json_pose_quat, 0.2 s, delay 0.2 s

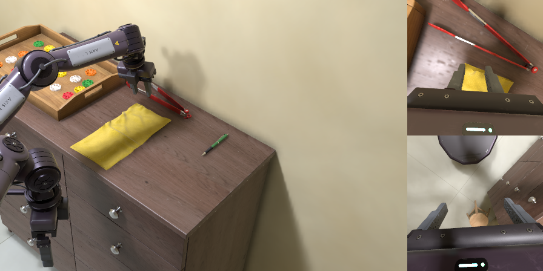R 305 44 156, 0 0 -100, 0 100 0, 110. L 527 701 62, 20 15 -97, 90 -42 12, 38. Camera 460 -672 1079, 16 74 -65, 99 -13 9
{"right": {"position": [0.305, 0.044, 0.156], "rotation": [0.001, 0.000, -1.000, 0.001], "gripper": 0.110}, "left": {"position": [0.527, 0.701, 0.062], "rotation": [0.010, -0.833, -0.539, -0.128], "gripper": 0.038}}

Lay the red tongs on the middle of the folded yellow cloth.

{"right": {"rotation": [0.000, 0.000, -1.000, 0.001]}, "left": {"position": [0.560, 0.709, 0.064], "rotation": [-0.041, -0.653, -0.738, -0.166], "gripper": 0.048}}
